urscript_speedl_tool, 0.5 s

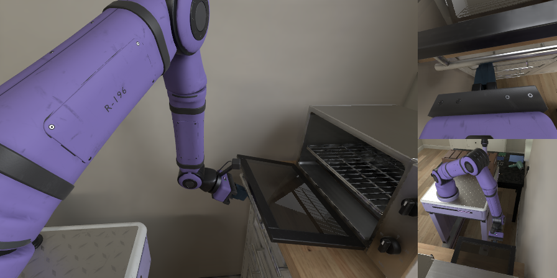R 116 442 508, 88 48 7, 8 0 -100, 0. Camera 1355, 0 43 90, 100 -1 0

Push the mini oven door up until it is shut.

speedl(in_tool([0.067, 0.002, -0.035, 0.00, -0.23, -0.01]), a=5)
rq_move(252)
